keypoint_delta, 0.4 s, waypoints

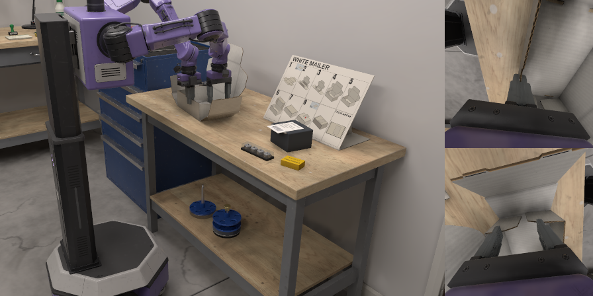R -2 577 1848, 1 100 1, -88 2 -48, 72. L -126 603 1881, 6 99 -9, 88 -1 48, 3. Base. Camera 670, 1 40 92, 100 -2 0

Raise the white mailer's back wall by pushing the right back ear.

R494510501492501495500498500 L501511502494500496502500500 B500500501
